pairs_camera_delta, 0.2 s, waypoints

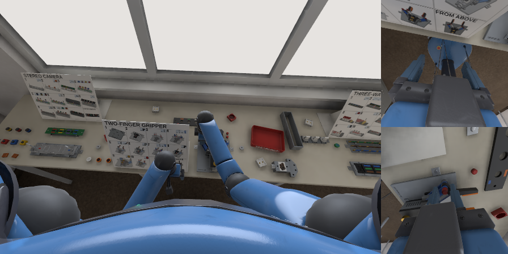R 67 76 910, 0 51 86, 7 -86 51, 29. L -92 239 760, 0 52 86, 100 6 -4, 94. Base. Camera 886, 0 -51 -86

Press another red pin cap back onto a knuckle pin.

R: position x=+0 y=+0 z=+0 grip=-3 | L: position x=+0 y=+0 z=+0 | base forward=+0 left=+0 turn_left=+0.0
